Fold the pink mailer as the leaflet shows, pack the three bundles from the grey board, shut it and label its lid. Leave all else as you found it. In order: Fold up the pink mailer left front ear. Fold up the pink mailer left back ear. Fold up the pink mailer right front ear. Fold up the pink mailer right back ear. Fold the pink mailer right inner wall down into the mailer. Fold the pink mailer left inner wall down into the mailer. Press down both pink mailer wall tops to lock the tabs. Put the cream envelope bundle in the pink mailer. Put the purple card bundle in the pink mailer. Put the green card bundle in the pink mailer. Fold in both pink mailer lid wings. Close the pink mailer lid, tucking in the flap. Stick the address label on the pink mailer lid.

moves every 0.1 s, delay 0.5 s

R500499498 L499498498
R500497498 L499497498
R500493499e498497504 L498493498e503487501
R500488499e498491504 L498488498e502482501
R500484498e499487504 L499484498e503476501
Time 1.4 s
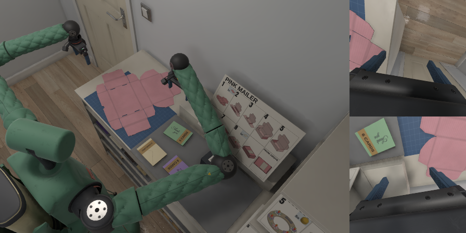C556 R504773472501600499428501570110e549769366 L361787549500600500429500570110e246750500

R500480498e499484504 L499480497e503472500
R500476498e498481505 L499476497e503468500
R500473498e498479505 L498473498e503465500
R500474499e498478505 L498474498e503466500
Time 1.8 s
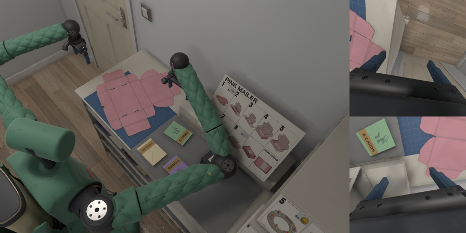C556 R504771472500600499428501570110e549768366 L361785550500600500429500570110e246749500

R500479499e498481504 L499478498e503470501
R500479499e498482504 L499479498e503470501
R500476498e498480504 L499476498e503468501
R499476498e498479504 L499476498e503468501
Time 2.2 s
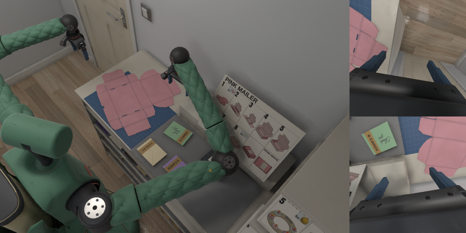C556 R504761472500600499428501570110e549757366 L361774549500600500429500570110e246738500

R500477498e498479504 L498476498e503468501
R500477498e498480504 L498477498e503468500
R500479498e498483505 L499479498e503470500
R500482498e498485505 L499481498e503473501
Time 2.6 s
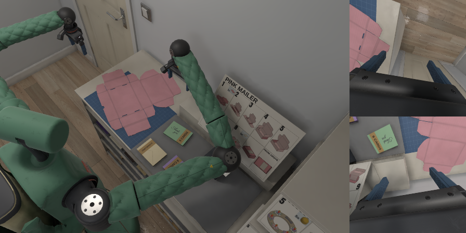C556 R504751472500600499428501570110e549748366 L361765549500600500429500570110e246729500

R500481499e498483504 L499480498e503472501
R500479499e498482504 L498480498e503471501
R500477498e498481505 L498477497e503469500
R500479498e498483505 L498478497e503470500
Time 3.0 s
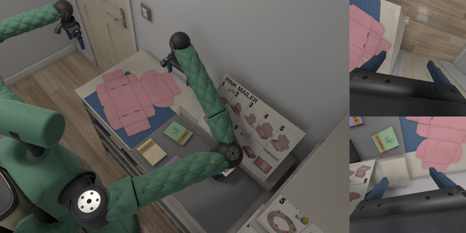C556 R504742472500600499428501570110e549738366 L361755549500600500429500570110e246719500

R500481498e498485505 L499481497e503472501
R500480498e498482505 L499480498e504470501
R500480498e498482504 L499480498e504470501
R500481498e498484505 L498481498e503472501
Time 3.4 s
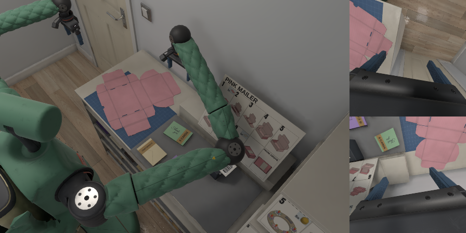C556 R504733472500600499428501570110e549730366 L361747549500600500429500570110e246711500

R500479498e498482505 L498478498e503470501
R499478498e498481505 L498478498e503469501
R500480498e498482504 L499481497e503470501
R500485498e498486504 L499485497e503474501
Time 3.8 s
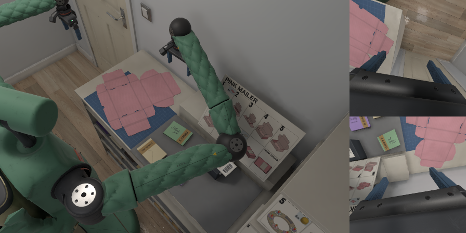C556 R504725472500600499428501570110e549722366 L361739549500600500429500570110e246703500

R500491498e498493504 L498491497e503480501
L498495498e502485500
hold
hold
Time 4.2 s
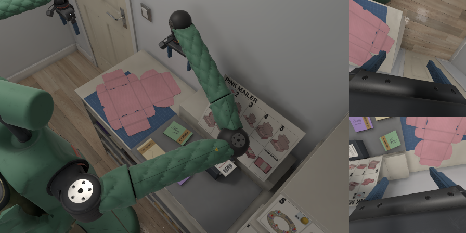C556 R504717472501600499428501570110e549713366 L361730549500600500429500570110e246695500

hold
hold
hold
B497503500
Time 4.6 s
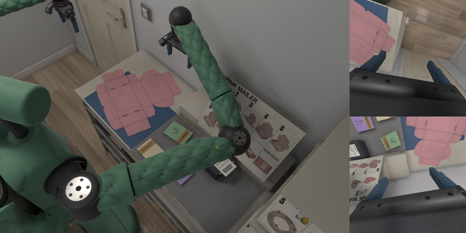C556 R504715472500600499428501570110e549711366 L361728549500600500429500570110e246693500

B493510499
B488517498
B482522497
B478528497
L495498496 B474535496
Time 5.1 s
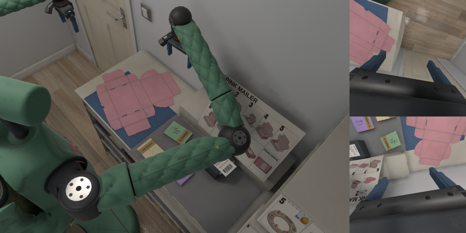C556 R504715472500600499428501570110e549711366 L361728549500600500429500570110e246693500

L495498497 B471538495
B467542495
B464546495
L497499497 B464548495
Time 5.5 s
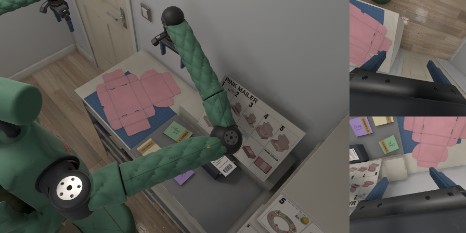C556 R492715472500600499429501570110e536710367 L350728551500600500429500571110e234695503

B463549495
B463549495
B464547495
L500497497 B465545495
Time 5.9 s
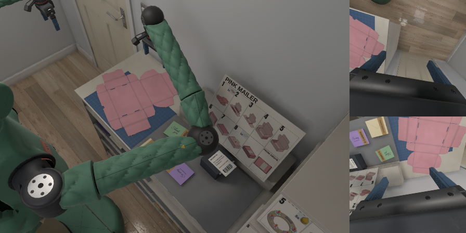C556 R471715473500600499430501571110e514711366 L330728554500600500430500572110e214694507

B468542495
B470539495
L500499498 B474533496
B478528497
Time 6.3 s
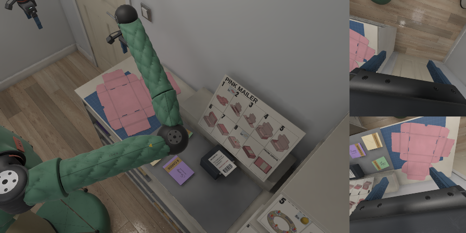C556 R446715475501600499431501573110e488711367 L306728559500600500431500573110e190693513

B482523498
B487517498
B492510499
hold
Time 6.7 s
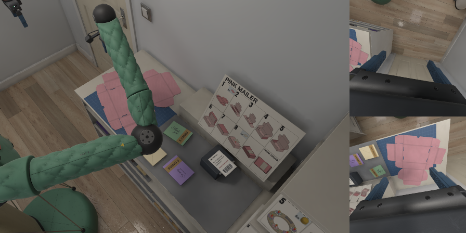C556 R427714476501600499432501574110e467711368 L288728562500600500432500574110e171691518

hold
hold
hold
hold
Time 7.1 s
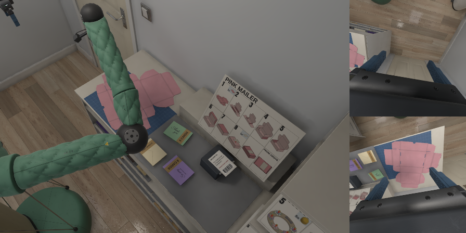C556 R418715477501600499433501574110e457711368 L279728563500600500433500574110e162690521

hold
hold
hold
hold
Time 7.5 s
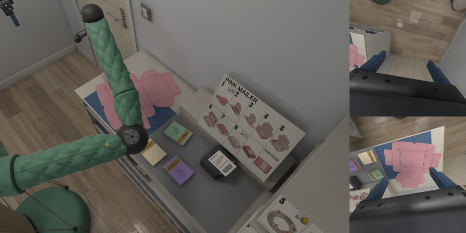C556 R419715477500600499433501574110e457711369 L280728563500600500433500574110e162692521

hold
hold
R498499499
R496499499501500502500
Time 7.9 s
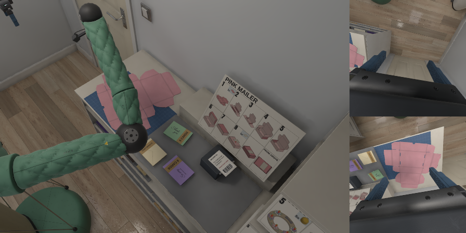C556 R418715477501600499433501574110e457711369 L280728563500600500433500574110e162692521

R493500499501500504500e499503503
R491501499502501505500e500502503
R489501500502501506500e500503502
R486502501502501509500e500504502
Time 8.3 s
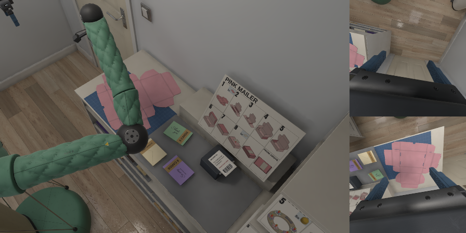C556 R418715477500600499433501574110e457711369 L280728563500600500433500574110e162692521

R483501501503502511500e500503501
R480501501503502512500e501504498
R478499501503503514500e500505500
R475497501503504516500e500507500
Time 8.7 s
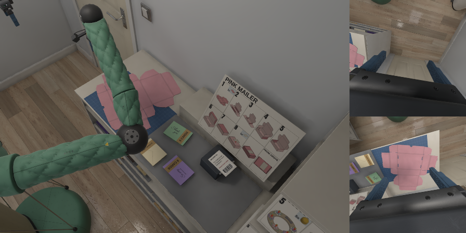C556 R414716478493600502434494574110e457711368 L280728563500600500433500574110e162692521

R473496501503504518500e500507498 Le503489500
R471493501502505520500e501506497
R470488500501506522500e501505497
R469485500501508524500e501507496
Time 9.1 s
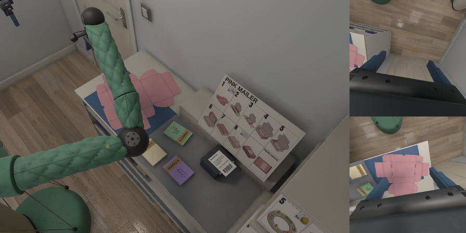C556 R406717479475597506439479576110e458712366 L280728563500600500433500574110e162692521

R469481500500509525500e501508496
R471476500498509527500e501509495
R474473501496510529500e501510495
R477469502495512530500e501509494
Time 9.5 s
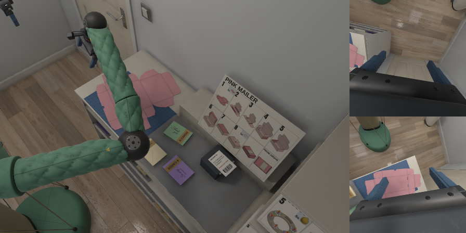C556 R393714481449585512454461580110e459714362 L280728563500600500433500574110e162692520

R482467503493513531500e501511494
R488463505491513532500e501509494
R495463506489513534500e501511493
R502462509487514535500e501508493
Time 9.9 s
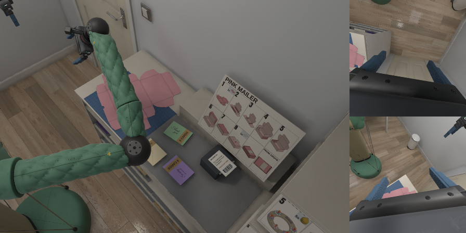C556 R380705482422560520484451585110e460716358 L280728563500600500433500574110e162692521

R509464511485515535500e501509492
R517466514482515536500e501512491
R525471516480515537500e501510491
R531479517479515537500e501510490
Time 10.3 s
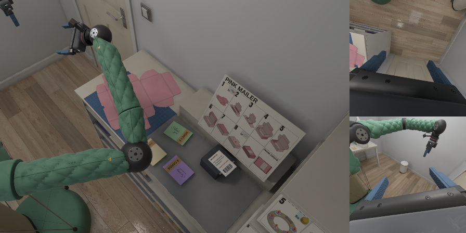C556 R374690485408521532523465591110e461719353 L280728563500600500433500574110e162692521

R538487519477515537500e500512492
R541496519476514537500e500512492
R544507518475514537500e500510492
R546518517473514537500e500511491
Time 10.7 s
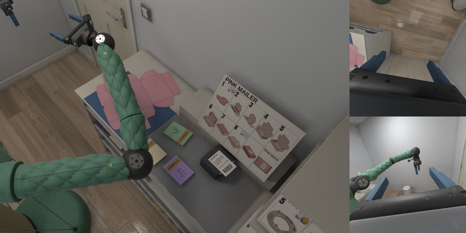C556 R380676491416484552551509586110e462721347 L280728563500600500433500574110e162692521

R544528514472513535500
R541537510471513534500
R538547505470513534500e500508490
R532553499470512533500
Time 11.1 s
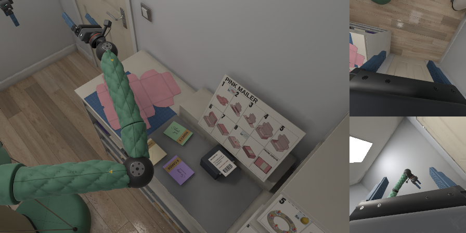C556 R398675500445467577545566560110e462724340 L280728563500600500433500574110e162693521

R528560494469512532500e500507490
R524560488470512528500e500504491
R519560483471512525500e500504492
R517557478472512522500e500502492
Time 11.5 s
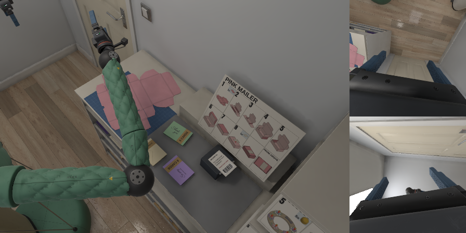C556 R417690506476484596508598518110e463727334 L280728563500600500433500574110e162692521

R516555474472512519500e499505495
R517549472474511515500e499506496
R517546470475511513500e499507497
R516539469478511511500e499506498
